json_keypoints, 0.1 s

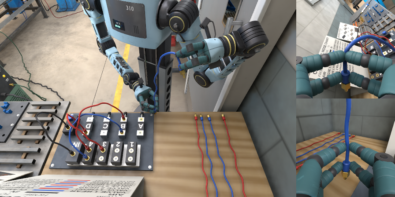R 280 230 972, 44 90 -3, 90 -44 0, 2, tips 18 -6 132, 19 12 132, -19 13 132, -19 -11 131. L 311 324 1282, 68 -71 -18, -59 -37 -72, 0, tips 19 6 107, 19 -7 108, -19 -11 108, -19 12 108. Base. Camera 670 483 1591, -52 -38 -77, -53 84 -6
{"right": {"points": [227.1, 122.6, 976.1, 270.1, 235.0, 972.0, 289.7, 225.5, 972.1], "thumb": [18.1, -5.6, 132.5], "index": [18.6, 12.4, 131.9], "middle": [-18.6, 12.6, 131.6], "ring": [-18.6, -11.3, 131.2]}, "left": {"points": [230.0, 409.8, 1303.7, 305.2, 320.3, 1274.9, 317.0, 327.8, 1289.3], "thumb": [18.6, 6.5, 107.0], "index": [18.6, -7.1, 108.1], "middle": [-18.6, -11.2, 107.6], "ring": [-18.6, 11.7, 107.5]}, "base": [0.0, 0.0, 0.000]}

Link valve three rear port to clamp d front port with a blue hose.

{"right": {"points": [227.3, 108.7, 975.2, 272.6, 220.2, 971.6, 290.5, 211.2, 971.6], "thumb": [18.2, 11.0, 123.8], "index": [18.6, -9.9, 121.3], "middle": [-18.6, -9.5, 121.4], "ring": [-18.6, 9.4, 121.4]}, "left": {"points": [245.8, 408.3, 1290.0, 317.6, 315.8, 1262.0, 329.9, 323.3, 1276.0], "thumb": [18.5, 1.0, 102.4], "index": [18.6, 2.1, 100.2], "middle": [-18.6, -0.3, 100.1], "ring": [-18.6, 1.0, 100.0]}}
